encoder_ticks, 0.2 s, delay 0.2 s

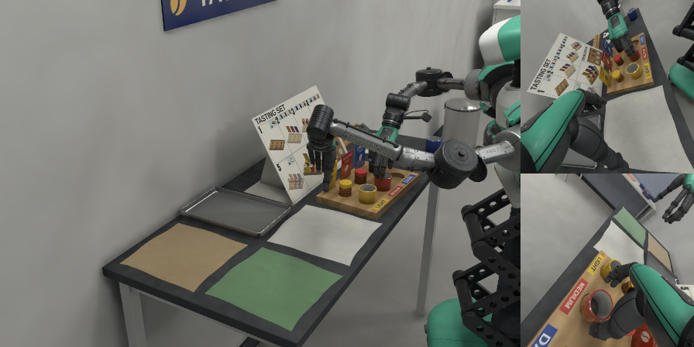R joints 86 48 -81 121 77 -57 5, 429 -12 907, 3 -1 -100, 37 93 1, 74, tips 16 2 125, 23 91 125, 6 91 125, -10 40 66, -22 39 60. L joints 91 39 -48 48 98 -107 -76, 595 307 1022, 0 0 -100, 0 100 0, 96, tips 15 12 123, 21 -106 124, 4 -106 125, -13 -107 122, -28 -104 102. Torso joints 211. Base. Camera 523 1688 1676, 16 -89 -42, -99 -17 -3
3032,2589,1129,3426,2928,1399,2109,74,16,2,125,23,91,125,6,91,125,-10,40,66,-22,39,60,3085,2494,1501,2593,3163,836,1179,96,15,12,123,21,-106,124,4,-106,125,-13,-107,122,-28,-104,102,211,0,0,2048

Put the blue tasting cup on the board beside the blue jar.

3022,2726,1171,3508,3031,1391,1998,74,15,3,125,23,91,125,6,91,125,-10,40,66,-21,39,60,3085,2494,1501,2594,3164,836,1179,96,15,12,123,21,-106,124,4,-106,125,-13,-107,122,-28,-104,102,211,0,0,2048
